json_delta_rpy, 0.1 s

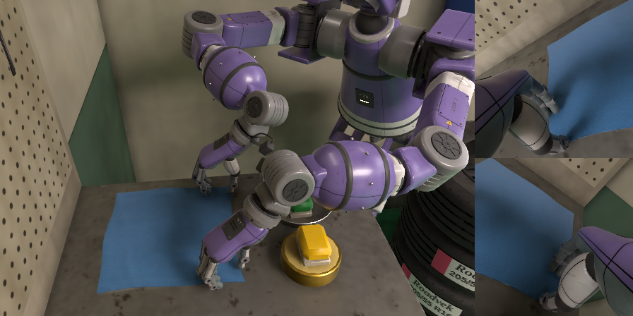R 553 -105 878, -2 2 -100, 62 -78 -3, 35, tips 15 22 125, 21 72 125, 4 72 125, -12 73 122. L 706 46 877, -2 2 -100, -87 50 2, 35, tips 15 -21 125, 21 -72 126, 4 -72 125, -12 -72 122. Camera 1044 343 1484, -61 -49 -62, -62 78 0

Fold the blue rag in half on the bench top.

{"right": {"position": {"x": 0.0, "y": -0.1, "z": -2.3}, "grip": 0.37}, "left": {"position": {"x": 0.1, "y": 0.0, "z": -2.2}}}
